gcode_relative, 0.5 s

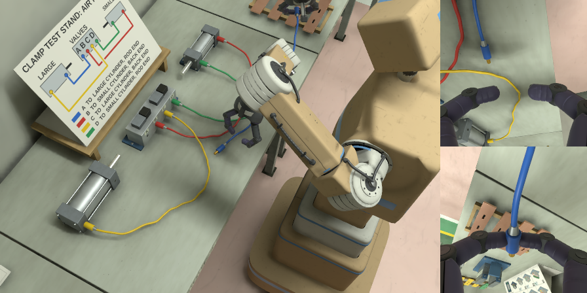R 386 -320 192, 13 -35 -93, 88 47 -5, 9, tips 0 -13 129, 0 12 129. L 361 146 112, 10 33 -94, -96 29 0, 30, tips 0 24 130, 0 -23 130. Base. Camera 88 801 1254, 23 -46 -86, -89 -46 1

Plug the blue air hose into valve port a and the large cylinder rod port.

T1 G91 G1 X0.5 Y0.3 Z-0.1 A0.0 B0.0 C0.0 S0.0
T2 G91 G1 X42.7 Y-1.6 Z-53.7 A0.0 B0.1 C0.6 S30.4
M100 (base) 0.2 0.3 0.0
